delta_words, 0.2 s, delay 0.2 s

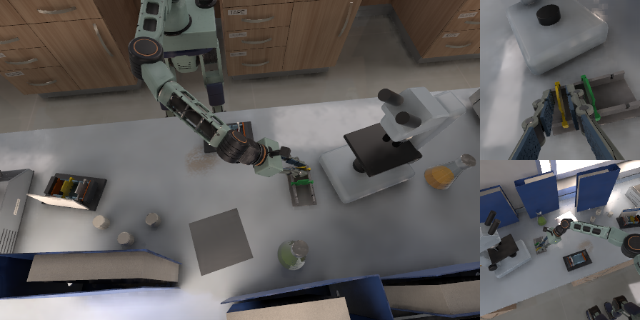R 183 784 354, 75 66 7, 9 0 -100, 22. Base. Camera 831, -1 90 44, 100 1 0

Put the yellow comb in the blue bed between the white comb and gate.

R right 0 tipaway 0 close 21 B500500500
